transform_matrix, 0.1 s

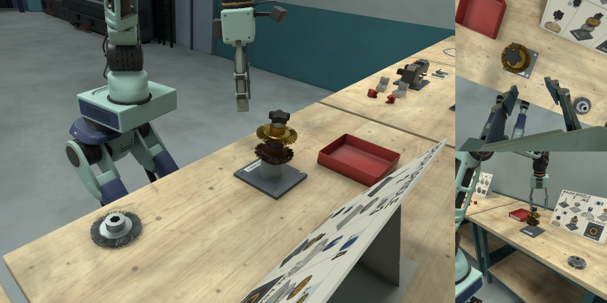R 544 -119 227, 15 2 -99, 46 -89 5, 70. Base. Camera 884 -724 497, -45 73 -51, 83 55 6
matrix: 0.876 0.459 0.149 0.544 0.461 -0.887 0.024 -0.119 0.143 0.047 -0.989 0.227; gripper: 0.070
base: 0.000 0.000 0.000

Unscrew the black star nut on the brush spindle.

matrix: 0.884 0.461 0.078 0.581 0.462 -0.887 0.001 -0.085 0.070 0.035 -0.997 0.234
